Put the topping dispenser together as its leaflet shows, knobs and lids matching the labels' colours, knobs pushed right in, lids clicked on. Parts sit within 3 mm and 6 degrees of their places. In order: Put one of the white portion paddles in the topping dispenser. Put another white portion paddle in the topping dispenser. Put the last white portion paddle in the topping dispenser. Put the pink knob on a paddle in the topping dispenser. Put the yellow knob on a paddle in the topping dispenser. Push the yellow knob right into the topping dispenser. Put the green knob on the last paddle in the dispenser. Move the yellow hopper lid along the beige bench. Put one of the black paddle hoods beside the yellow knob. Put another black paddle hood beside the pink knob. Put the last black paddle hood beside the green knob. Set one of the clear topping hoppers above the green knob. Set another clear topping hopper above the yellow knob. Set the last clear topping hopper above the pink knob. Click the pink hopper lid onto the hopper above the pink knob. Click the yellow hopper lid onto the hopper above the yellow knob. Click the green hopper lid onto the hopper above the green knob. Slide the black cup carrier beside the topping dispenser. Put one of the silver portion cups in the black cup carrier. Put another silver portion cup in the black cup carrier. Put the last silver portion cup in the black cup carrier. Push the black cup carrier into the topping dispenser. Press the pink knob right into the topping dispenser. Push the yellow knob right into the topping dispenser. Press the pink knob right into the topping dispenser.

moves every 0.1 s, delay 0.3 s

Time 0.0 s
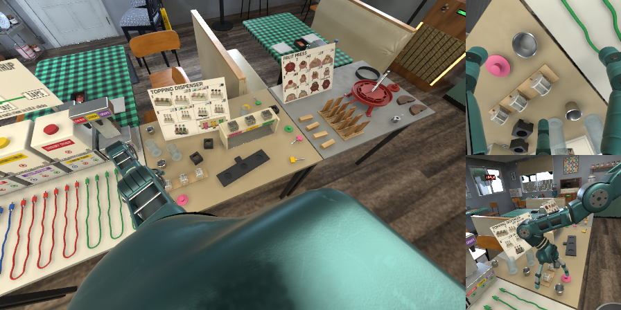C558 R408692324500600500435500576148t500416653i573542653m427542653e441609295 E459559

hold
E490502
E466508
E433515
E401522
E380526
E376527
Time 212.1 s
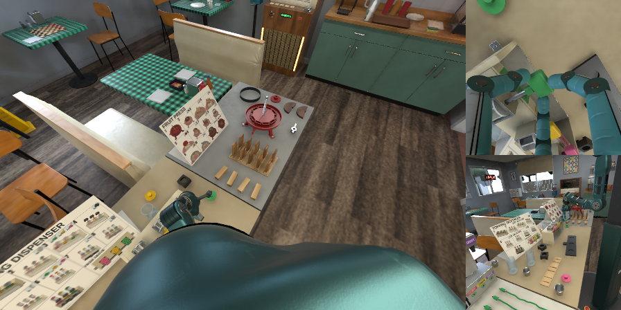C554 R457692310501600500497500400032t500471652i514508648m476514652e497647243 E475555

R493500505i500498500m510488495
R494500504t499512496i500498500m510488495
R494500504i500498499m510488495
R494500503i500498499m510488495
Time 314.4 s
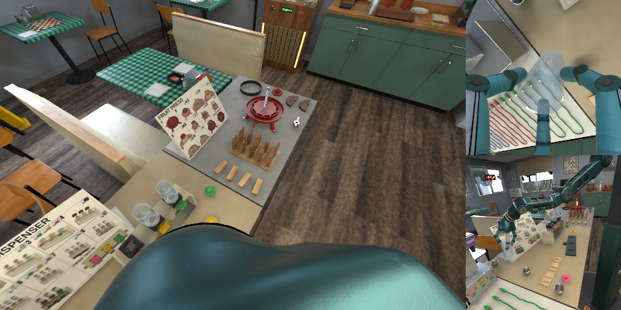C554 R334662192475597492595522479051t500467652i529517652m470517652e426606218 E475555

R501481500e500481501
R501483501e500480501
R500487500e499480501
R500493500e499487500
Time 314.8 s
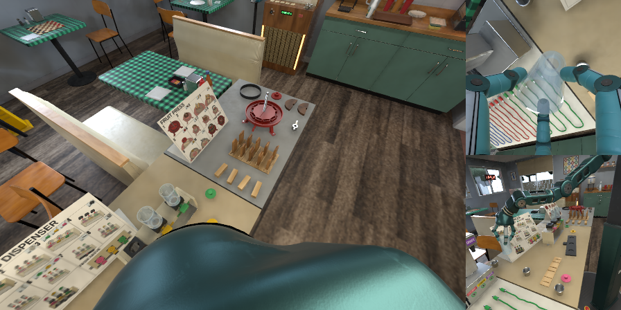C554 R334662192475597492595522479051t500467652i529517652m470517652e426606218 E475555

hold
hold
hold
hold
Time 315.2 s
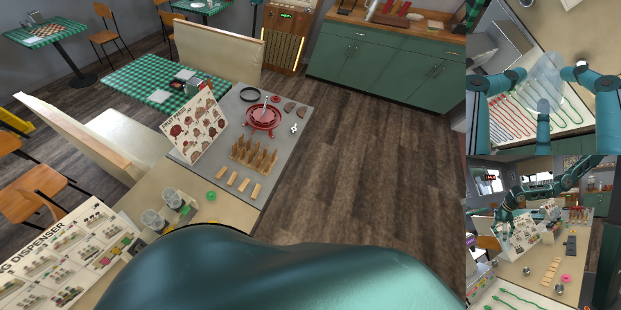C554 R334664192475597492595522479051t500467652i529517652m470517652e426605218 E475555

R504498504
R509498510500502500500
R517498518499504499500
R524496525500506499500
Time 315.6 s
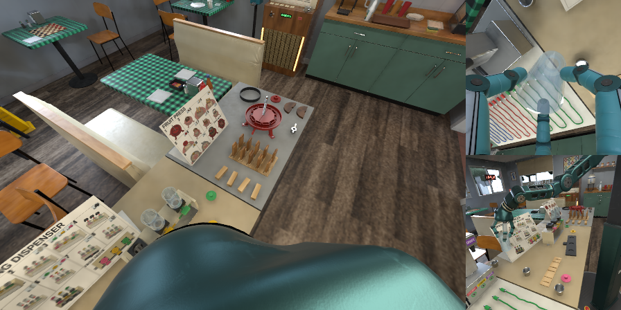C554 R334663192475597492595522479051t500467652i529517652m470517652e426605218 E475555

R532495533500508499500
R536493539500509498500
R536492541500510498500
R534492540500510498500
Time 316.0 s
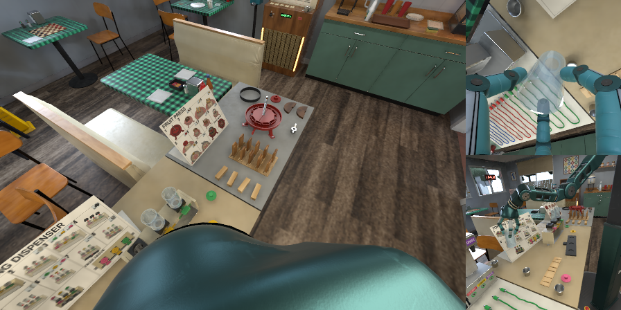C554 R342662201476597493594522473051t500467652i529517652m470517652e433616222 E475555

R534495539501510498500
R536497539501509498500
R536498538501509499500
R536498536500509499500
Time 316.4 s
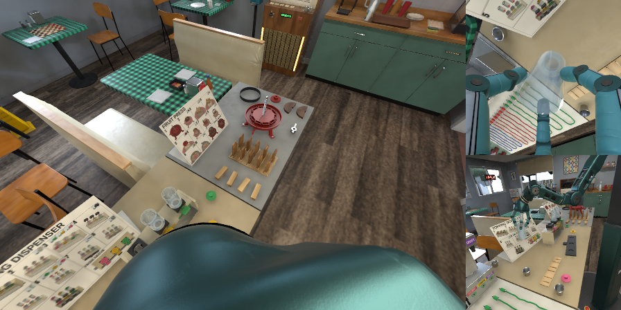C554 R358659218476597496589520459051t500467652i529517652m470517652e444630230 E475555

R536499535500509499500
R535500535500509499500
R534501535501509499500
R532501536501509499500
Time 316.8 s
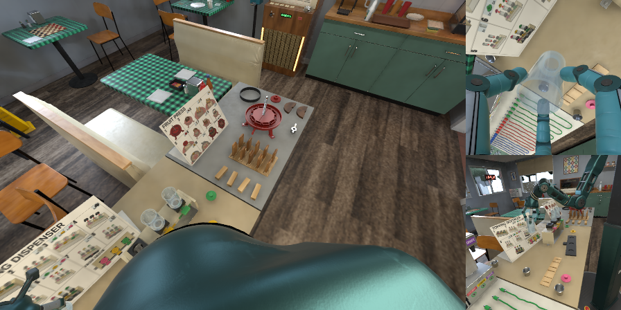C554 R373658234477597499583519448051t500467652i529517652m470517652e455638237 E475555

R530500536500509499500
R529500534500508499500
R526500531501507499500
R524499528501507499500
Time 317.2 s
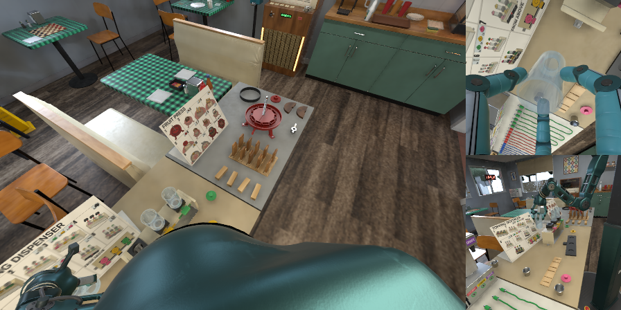C554 R388659249477597502576519438051t500467652i529517652m470517652e467643242 E475555

R522499527501507499500
R521499526500506499500
R520500524500506499500
R519500521501506499500
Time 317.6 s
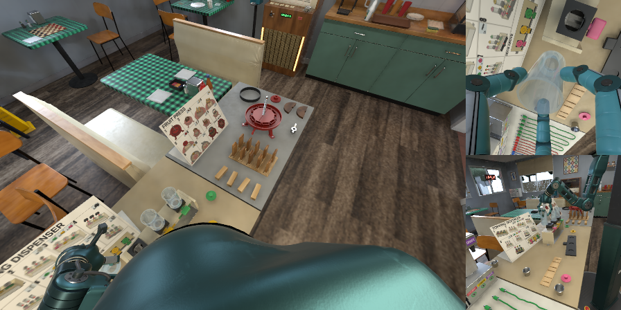C554 R400658264479598505568519429051t500467652i529517652m470517652e476646247 E475555

R516501518501504499500
R511502514500503500500
R507505510500502500500
R504506507501502500500
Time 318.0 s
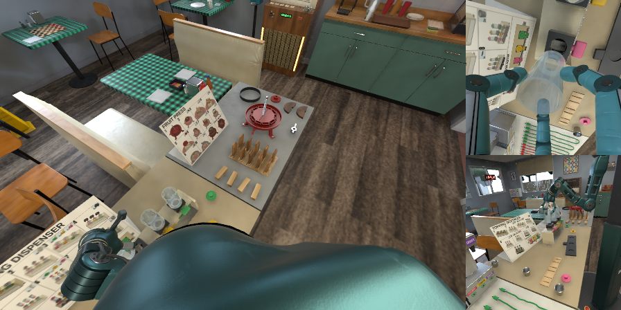C554 R408658273480598507562518424051t500467652i529517652m470517652e481647248 E475555

R503506504
R503505502500501500500
R502503502
R501501502
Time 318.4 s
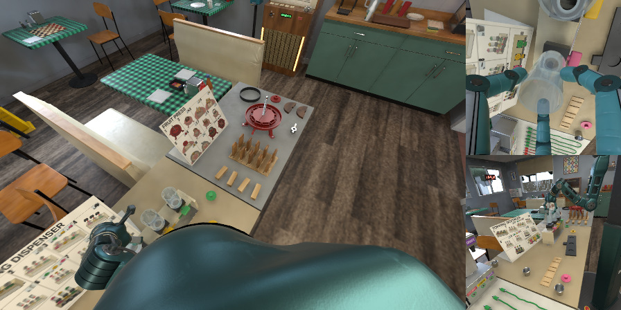C554 R410661277480598508560518422051t500467652i529517652m470517652e483647248 E475555

hold
hold
R500500500
hold
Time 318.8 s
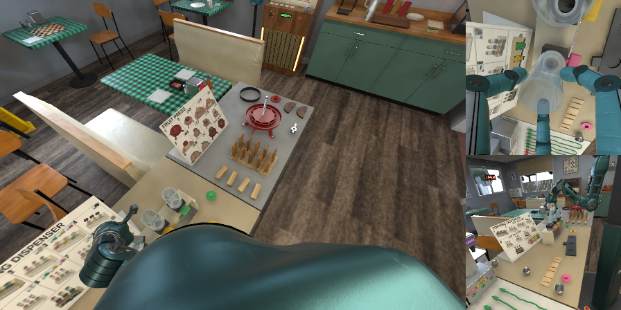C554 R411662277480598508560518422051t500467652i529517652m470517652e485647248 E475555

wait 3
Rt500509498i485493495
R499500499
R499501499
R500502500
hold
R501501499
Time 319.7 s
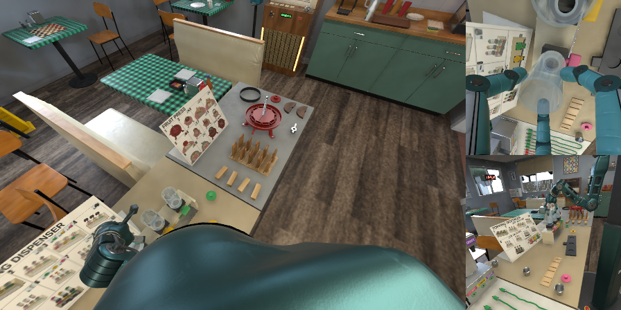C554 R411662277480598508560518422051t500467652i529517652m470517652e485647248 E475555

hold
hold
hold
R500500500
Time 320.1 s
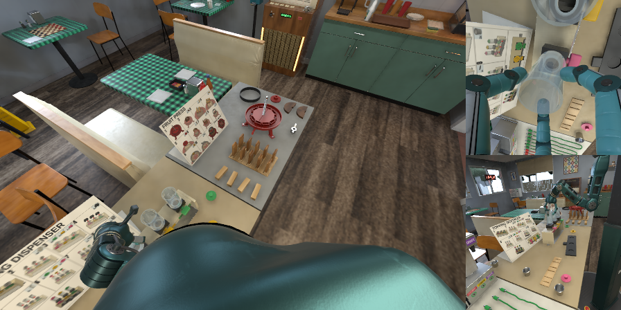C554 R411663277480598508560518422051t500467652i529517652m470517652e485647248 E475555

R499501501
R499502500
R498502500
R499502500
R499502500
R500503500
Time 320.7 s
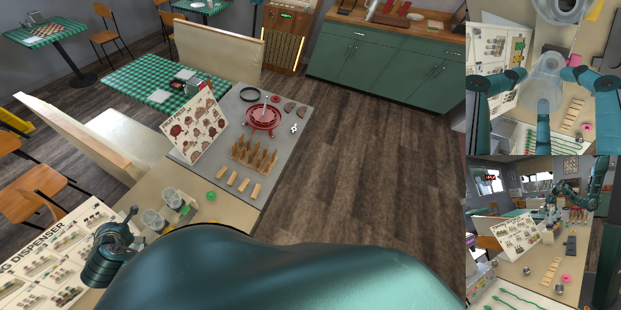C554 R410663277480598508560518422051t500467652i529517652m470517652e486647248 E475555

R501503500
R501503500
R500503500
R500503500
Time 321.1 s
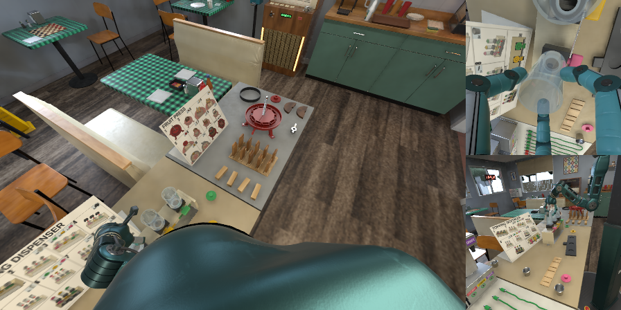C554 R410664277480598508560518422051t500467652i529517652m470517652e486647248 E475555

R500503500
R500502500
R500501500
R500501500
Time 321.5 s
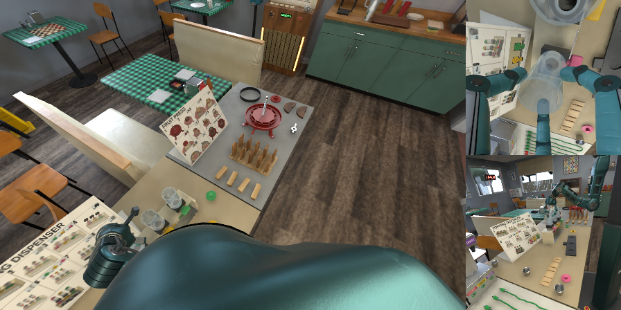C554 R410666277480598508560518422051t500467652i529517652m470517652e487647248 E475555

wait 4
R501500501
hold
hold
hold
